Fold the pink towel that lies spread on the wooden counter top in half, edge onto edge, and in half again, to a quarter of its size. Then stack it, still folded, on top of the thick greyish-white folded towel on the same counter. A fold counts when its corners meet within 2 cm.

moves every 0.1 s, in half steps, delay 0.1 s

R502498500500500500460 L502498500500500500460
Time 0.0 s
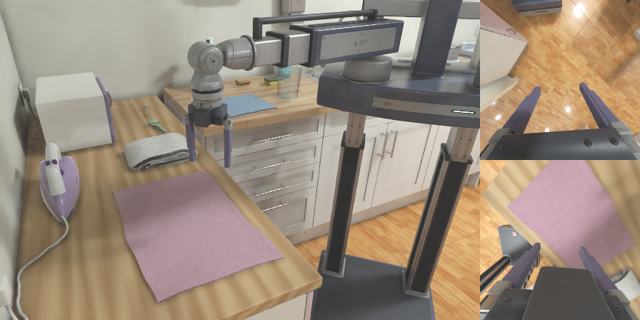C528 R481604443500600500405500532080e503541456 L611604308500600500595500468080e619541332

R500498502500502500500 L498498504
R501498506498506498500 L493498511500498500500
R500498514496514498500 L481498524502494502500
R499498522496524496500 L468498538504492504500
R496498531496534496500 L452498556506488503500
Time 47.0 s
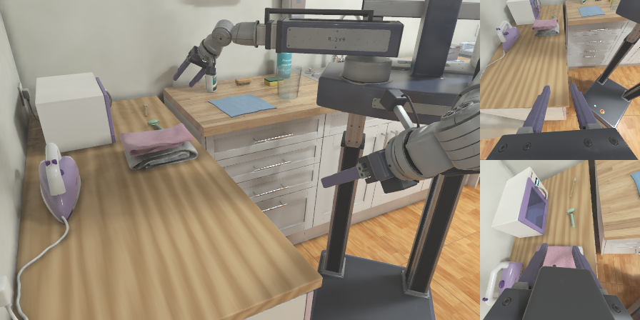C528 R449586558440570538580548537050e511542528 L541581386462563568587500548040e580542364

R502526498e500528500 L502528500e500528500
R502542500e500542502 L502542498e500542500
R502554500e496550502 L502556498e498550502
R502560500e495550505 L502562500e496550504
R502558500e494550503 L502560500e496550504
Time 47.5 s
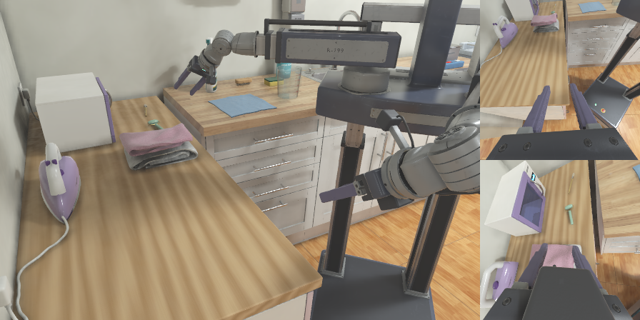C528 R449596558441571538580547537050e511551529 L541591386463564568587500548040e580551364

R502556500e496550502 L502558500e498550502
R502556498e498550502 L502556498e498550500
R502554498e498550502 L502554500e500550500
R502552498e500550500 L502552500e500550500
R502554500e500550502 L502554500e500550500
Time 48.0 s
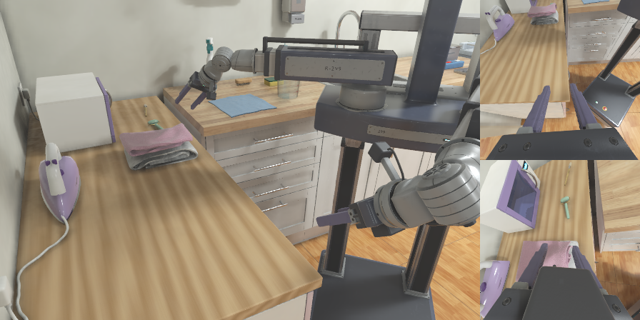C528 R449609558441572537580547537050e511564529 L541604386463564567587500548040e580564364

R502552500e500550502 L502554498e500550500
R502546500e504550500 L502548498e502550496
R502532500e506542497 L502534500e502542496
hold
hold
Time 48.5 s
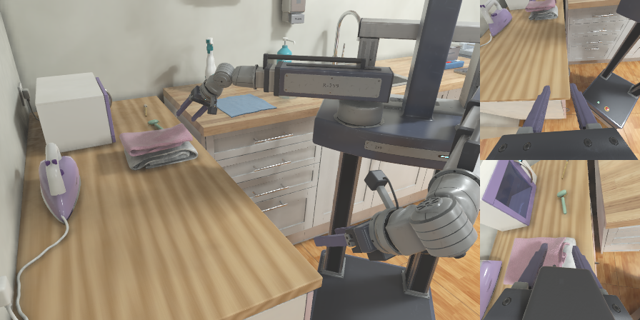C528 R449618558440570538580548537050e511574528 L541613386462563568587500548040e580574364

R502496500
hold
hold
R502496498 L502496498
R502488498e500492500 L502490498e500492498
R502482498e500486500 L502484498e500486500
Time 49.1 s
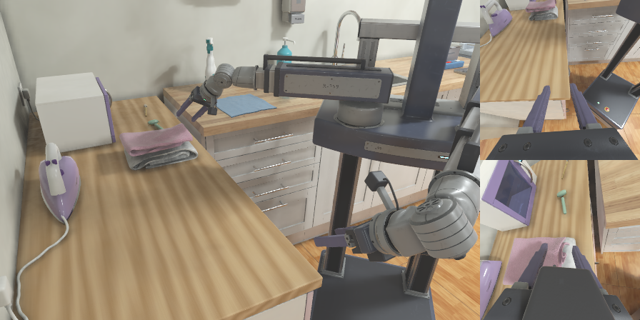C528 R449618558440570538580548537050e511573528 L541613386462562568587500548040e580573364

R502484500 L502486500
hold
hold
R493498495502500498500
R482498488505500495500
R465500476511500491500
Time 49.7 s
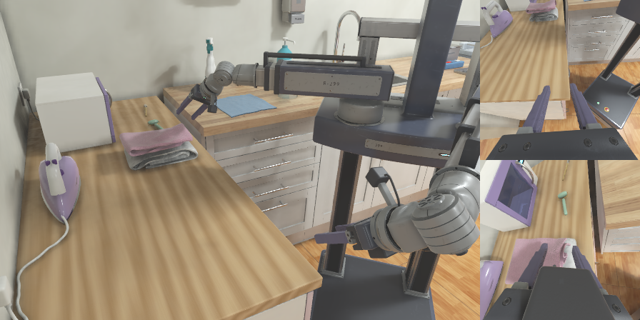C528 R449616557441570539580547537050e510572527 L541611386462563568587500548040e580572364

R450502466516502484500
R432504456520502480500
R421504449519502476500
R417504445519502474500
R419504445519502472500
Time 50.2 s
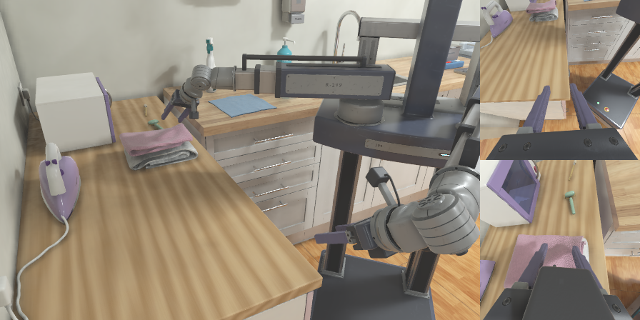C528 R434618548452573549586529542050e486572514 L541611386462563568587500548040e580572364

R419502445517502472500
R419502447515500470500
R419504449513500470500
R421502449511500471500
R432502456507502475500
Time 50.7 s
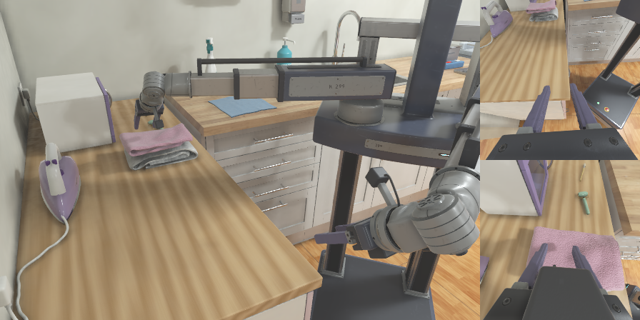C528 R414619535471575559590501543050e454572499 L541611386462563568587500548040e580572364

R445500462504500479500
R463500474502500486500
R478498482501500490500
R491496493
R498496498
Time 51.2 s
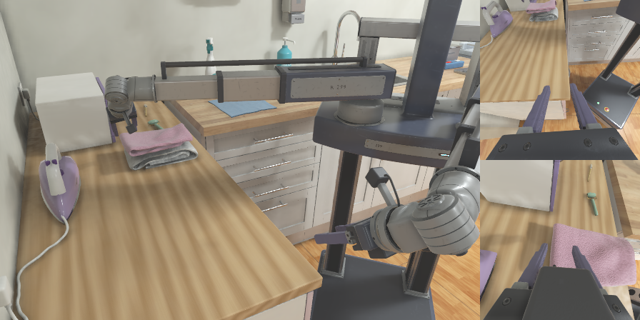C528 R403620528482576562590487542050e439572492 L541611386462562568587500548040e580572364

hold
hold
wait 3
R500496502
hold
hold
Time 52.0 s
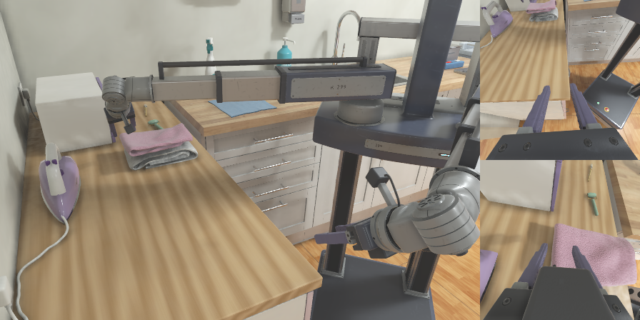C528 R402620528482576562590487542050e439572492 L541611386462562568587500548040e580572364

hold
R504502500496500496500
R504510500491502493500
R504520502482504488500
R502528502478506484500
R502530500474506483500
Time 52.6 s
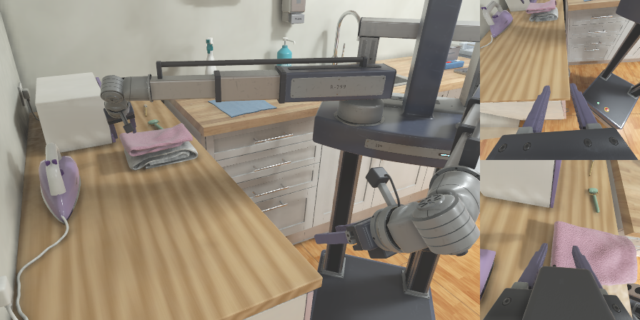C528 R403623528487581557590485542050e435572496 L541611386462562568587500548040e580572364

R504528500472504485500
R504526500472504487500
R504522500473504489500
R504518502473504491500
R504514500475504493500
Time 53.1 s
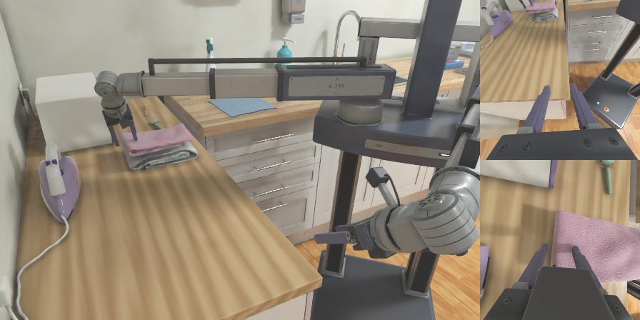C528 R403630528499593537589484542050e429572507 L541611386462562568587500548040e580572364

R504508502481502496500
R504502500488502497487
R506500501
R508498501496500498475
R511496505498500496500
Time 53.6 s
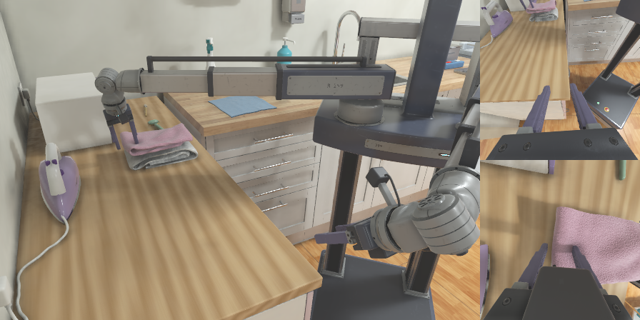C528 R403633529502596526590486542050e427572512 L541611386462562568587500548040e580572364

R513496507499500492462
R513496505497502488500
R508498503494502487490
R508498503495502489490
R508498503499500494492
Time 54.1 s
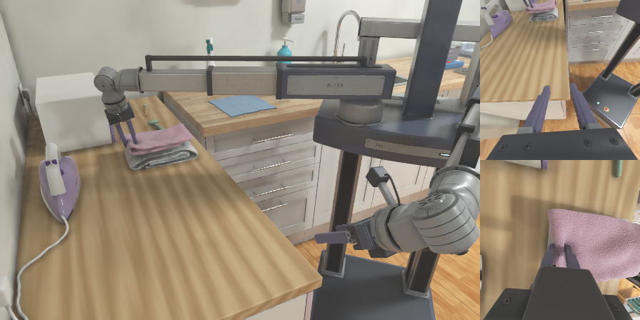C528 R406632530511597523589480542015e424572515 L542611386462563568587500548040e580572364

R508496503502500498493
R508496503504500502490
R506496501504500502491
R504496500502500502494
R504498500502500500494
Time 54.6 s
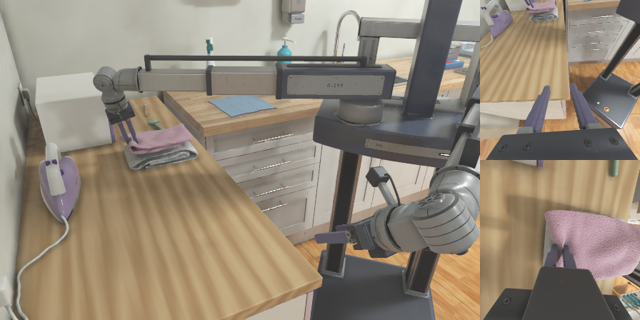C528 R407632531512596525588478542012e425572514 L542611386462563568587500548040e580572364

R504498500500500502494
R502498500500500502495
R502498500500500500495
hold
hold
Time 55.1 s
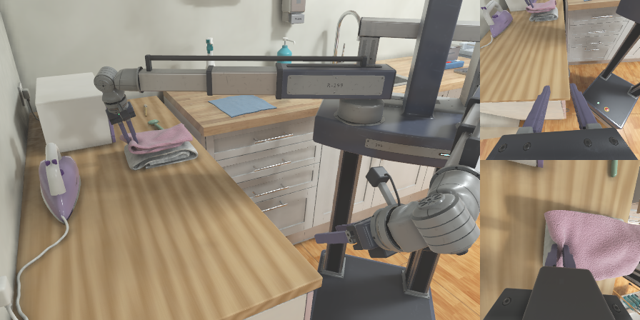C528 R408632531512596525588478541011e425572514 L542611386462563568587500548040e580572364

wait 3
R502494500 L502494500
R502482500e502484500 L502484500e500484500
R502466500e502468500 L502466500e500468500
R502448500e502456496 L502450500e500456498
R502434500e499450494 L502436500e502450496
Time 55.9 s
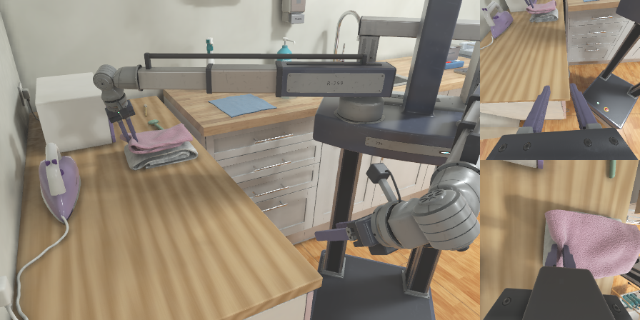C528 R408627531512596525588478541011e425567514 L541606386462562568587500548040e580567364

R502432500e497448492 L502436500e501448494
R502432500e497450494 L502438500e500450496
R502434500e500450496 L502440500e500450498
R502434500e500450498 L502442500e500450498
R502438500e500450500 L502446500e498450500
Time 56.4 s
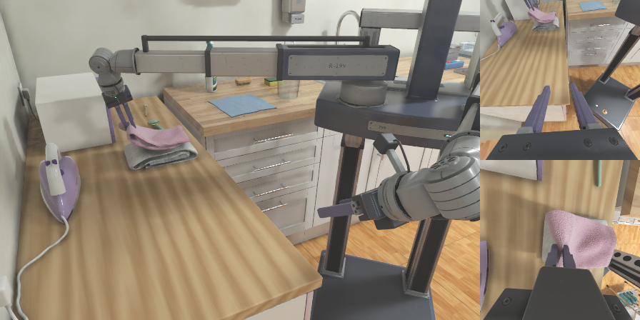C528 R408616531513596527588477541011e425554514 L541594386461561569587500548040e581554363

R502450500e503452506 L502458500e496452504
R502468500e503470506 L502474500e496470502
hold
hold
hold
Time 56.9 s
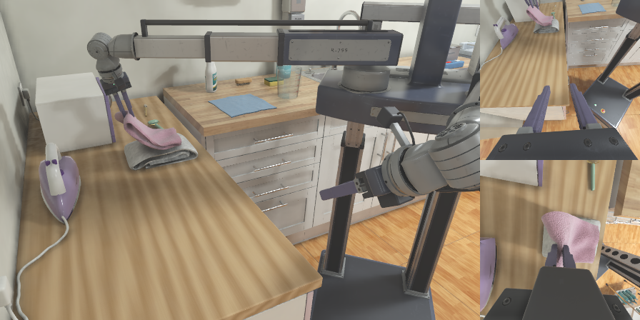C528 R408608531512596525588478541011e425548514 L541587386462563568587500548040e580548364

hold
hold
R502500500494500503500
R502504500487500506500
R504506500484500516500
R504506500483500526500
